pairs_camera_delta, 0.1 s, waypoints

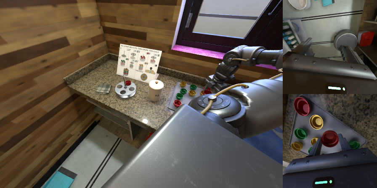R 484 -10 682, 6 62 78, 31 73 -60, 54. L -531 380 138, 0 68 73, 73 -50 47, 110. Base. Head -43 47. Camera 602, 0 -68 -73

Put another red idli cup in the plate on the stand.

R: position x=-2 y=-3 z=+0 rotation rx=+0.5 ry=-0.3 rz=-0.4 grip=-10 | L: position x=+0 y=+0 z=+0 | head pan=+0.9 tilt=+0.1
